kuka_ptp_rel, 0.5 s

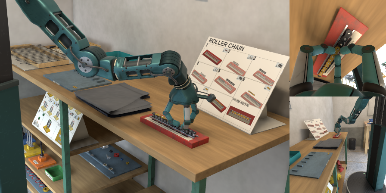R joints 77 39 63 32 -78 125, 255 -521 34, 0 0 -100, -92 38 0, 16, tips 0 -16 136, 14 8 135, -14 8 136. Torso joints 695. Base. Camera -834 -966 551, 83 45 -33, 49 -87 3

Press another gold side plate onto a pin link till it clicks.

PTP_REL {A1 0.37, A2 -0.45, A3 0.80, A4 0.11, A5 -0.46, A6 -0.13}
GRIP(12.7)
